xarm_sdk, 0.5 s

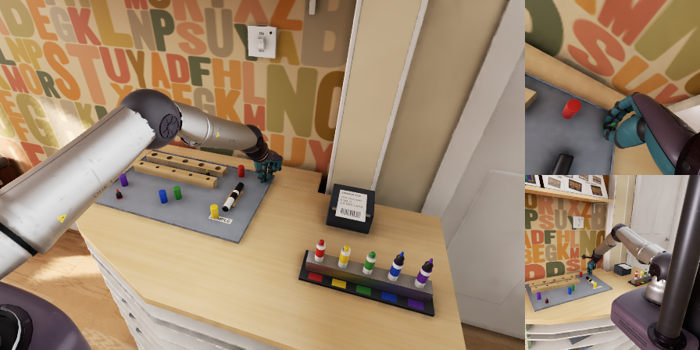R 804 -139 24, 0 0 -100, 98 -20 0, 10, tips 15 34 125, 24 60 126, 6 58 126, -10 40 66, -21 39 59. Base. Camera 18 -400 643, 76 26 -59, 32 -95 0
arm.set_servo_cartesian([804.2, -139.0, 24.1, 180.0, -0.3, 78.6])
arm.set_gripper_position(87)
arm.move_thumb(15.3, 34.2, 125.2)
arm.move_index(24.2, 59.6, 125.8)
arm.move_middle(6.3, 58.5, 125.8)
arm.move_ring(-9.7, 40.3, 65.6)
arm.move_little(-21.4, 38.8, 59.4)
base.move(0.0, 0.0, 0.0)

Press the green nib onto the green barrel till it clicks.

arm.set_servo_cartesian([798.3, -146.1, 56.1, 180.1, -0.2, 77.6])
arm.set_gripper_position(0)
arm.move_thumb(16.1, 45.1, 121.8)
arm.move_index(23.1, 56.4, 123.9)
arm.move_middle(6.3, 53.7, 122.7)
arm.move_ring(-9.6, 40.3, 61.4)
arm.move_little(-20.4, 39.9, 55.3)
base.move(0.0, -0.2, 0.0)
